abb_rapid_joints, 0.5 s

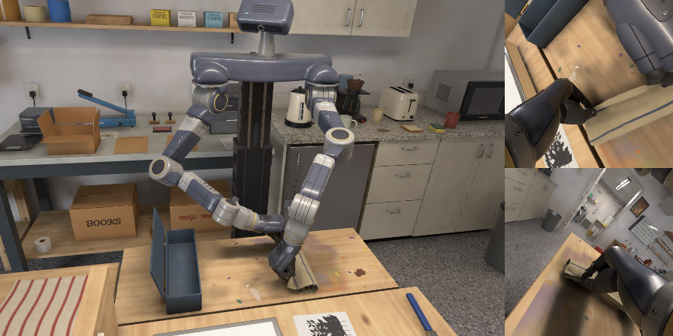R joints 52 40 -92 81 104 -56 -81, 417 -9 42, 1 44 -90, 1 90 44, 0, tips 12 39 125, 20 49 125, 6 45 63, -10 43 56, -22 42 51. L joints -12 75 -95 23 98 -68 -58, 578 -30 41, 0 44 -90, 1 90 44, 0, tips 17 -41 125, 16 -52 126, 6 -45 63, -10 -43 56, -22 -42 51. Torso joints 672. Base. Camera 1336 -343 777, -87 21 -44, 21 98 5
T_ROB_R: MoveAbsJ [52.1,40.5,-92.3,80.8,103.7,-55.5,-81.4], vmax, fine, tool0;
T_ROB_R: g_MoveTo 0.0;
T_ROB_R: Set_thumb [11.8,39.1,125.1];
T_ROB_R: Set_index [20.2,48.5,125.0];
T_ROB_R: Set_middle [6.2,44.7,62.7];
T_ROB_R: Set_ring [-10.0,43.0,55.8];
T_ROB_R: Set_little [-21.8,41.7,50.8];
T_ROB_L: MoveAbsJ [-12.4,74.8,-94.6,22.7,97.7,-68.1,-57.8], vmax, fine, tool0;
T_ROB_L: g_MoveTo 0.0;
T_ROB_L: Set_thumb [17.2,-40.6,125.3];
T_ROB_L: Set_index [16.4,-52.4,125.9];
T_ROB_L: Set_middle [6.2,-44.9,62.9];
T_ROB_L: Set_ring [-9.9,-43.4,55.7];
T_ROB_L: Set_little [-21.7,-41.8,51.2];
Set_torso [671.8];
Set_base [0.0,0.0,0.0];

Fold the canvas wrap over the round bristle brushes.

T_ROB_R: MoveAbsJ [52.0,40.6,-92.3,80.8,103.6,-55.5,-81.2], vmax, fine, tool0;
T_ROB_R: Set_thumb [15.9,54.9,120.1];
T_ROB_R: Set_index [19.2,36.9,119.8];
T_ROB_R: Set_middle [6.2,44.4,63.3];
T_ROB_R: Set_ring [-10.1,43.3,55.6];
T_ROB_R: Set_little [-21.1,40.9,51.5];
T_ROB_L: MoveAbsJ [-12.2,74.8,-94.6,22.9,97.7,-68.0,-57.7], vmax, fine, tool0;
T_ROB_L: Set_thumb [16.2,-56.0,119.7];
T_ROB_L: Set_index [18.5,-37.9,120.3];
T_ROB_L: Set_middle [6.2,-45.0,62.9];
T_ROB_L: Set_ring [-10.0,-43.7,55.5];
T_ROB_L: Set_little [-21.3,-41.8,51.2];
Set_base [0.0,0.1,0.0];
